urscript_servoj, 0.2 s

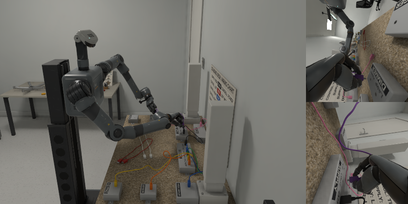R joints 32 -1 -28 63 -153 18 122, 659 164 83, 77 6 -64, 23 91 36, 2, tips 14 33 123, 24 57 124, 6 45 63, -14 43 57. L joints 63 94 -123 93 24 60 -11, 463 383 82, 59 -34 -73, 17 94 -30, 2, tips 14 -32 123, 24 -58 125, 6 -45 64, -14 -43 56. Torso joints 647. Base. Camera 497 -1399 808, -3 94 -34, 100 3 0
servoj([0.5588, -0.0161, -0.4960, 1.1074, -2.6665, 0.3056, 2.1313]) # right
rq_move(250) # right
set_thumb([0.014, 0.033, 0.123]) # right
set_index([0.024, 0.057, 0.124]) # right
set_middle([0.006, 0.045, 0.063]) # right
set_ring([-0.014, 0.043, 0.057]) # right
servoj([1.1021, 1.6490, -2.1497, 1.6233, 0.4258, 1.0409, -0.1983]) # left
rq_move(249) # left
set_thumb([0.014, -0.032, 0.123]) # left
set_index([0.024, -0.058, 0.125]) # left
set_middle([0.006, -0.045, 0.064]) # left
set_ring([-0.014, -0.043, 0.056]) # left
set_torso([0.647])
set_base([0.000, 0.000, 0.0000])

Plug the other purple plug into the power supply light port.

servoj([0.5677, -0.0142, -0.4988, 1.0944, -2.6529, 0.3045, 2.1324]) # right
rq_move(255) # right
set_thumb([0.019, 0.050, 0.117]) # right
set_index([0.023, 0.040, 0.117]) # right
set_ring([-0.013, 0.043, 0.056]) # right
servoj([1.0966, 1.6396, -2.1495, 1.6120, 0.4331, 1.0527, -0.1971]) # left
rq_move(255) # left
set_thumb([0.017, -0.043, 0.121]) # left
set_index([0.023, -0.047, 0.121]) # left
set_ring([-0.013, -0.043, 0.056]) # left
set_base([0.000, 0.000, -0.0004])
